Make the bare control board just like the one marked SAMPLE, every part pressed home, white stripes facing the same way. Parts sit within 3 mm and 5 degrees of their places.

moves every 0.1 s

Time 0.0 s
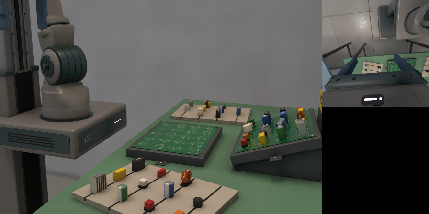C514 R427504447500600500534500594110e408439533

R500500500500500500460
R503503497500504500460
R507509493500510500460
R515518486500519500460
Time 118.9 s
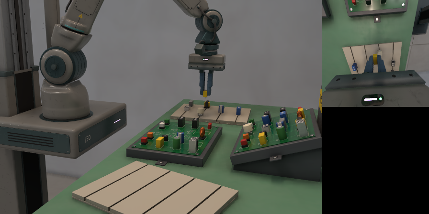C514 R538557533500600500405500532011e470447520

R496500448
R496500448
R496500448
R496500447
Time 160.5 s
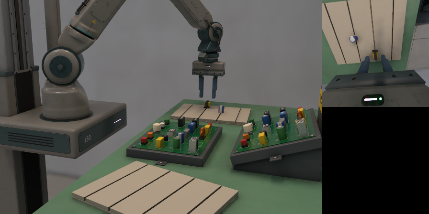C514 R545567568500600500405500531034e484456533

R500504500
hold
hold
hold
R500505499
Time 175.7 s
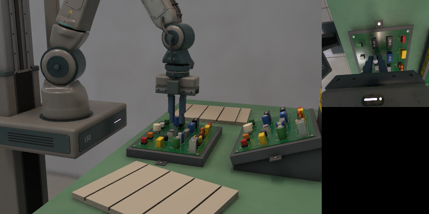C514 R513568490500600500594500466016e463444519

R500508500
R500507500
R500507500
hold
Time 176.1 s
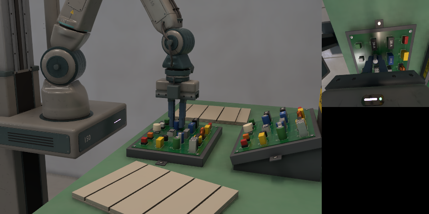C514 R513571490500600499594500466016e465445518

hold
R500500500500500500500
hold
hold
hold
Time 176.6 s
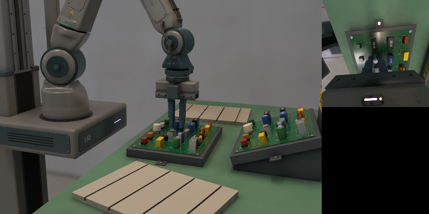C514 R513571490500600499594499466016e465445519

R500500500500500500515
R500500500500500500506
hold
hold
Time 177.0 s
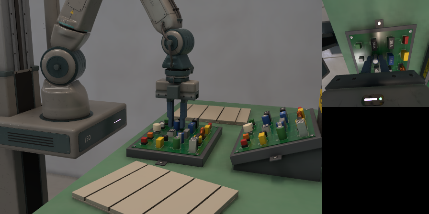C514 R513571490500600499594499466022e465445519

hold
R500493500501500500500
R500484500
R500470500
R501460500500500501540
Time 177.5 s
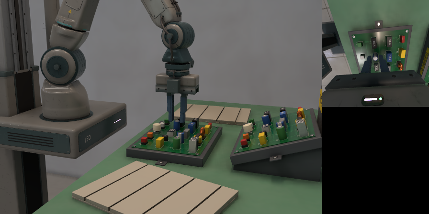C514 R513565490500600500594500466022e460443519

R504454498500500501540
R507453497500500500540
R509455496500500500540
R509458496500500500527
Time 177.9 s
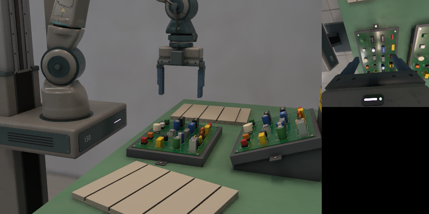C514 R515546489500600500594500466102e449439520

R508469496
R505480498
R502491499
hold
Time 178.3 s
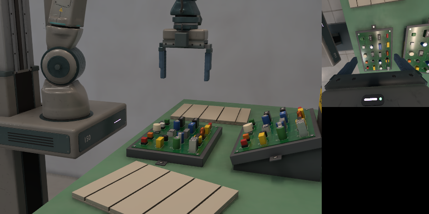C514 R517537488500600500594500466110e446439520

hold
hold
hold
R500500500
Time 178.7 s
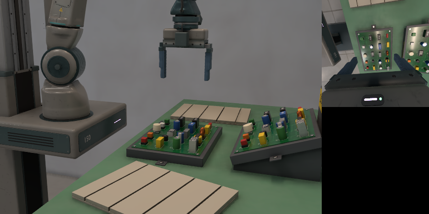C514 R517537488500600500594500466110e446439520

hold
hold
hold
hold
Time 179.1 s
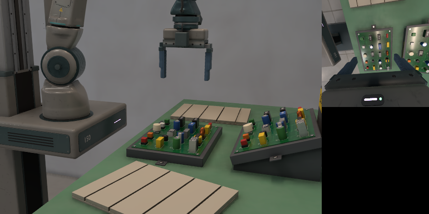C514 R517537488500600500594500466110e446439520

done
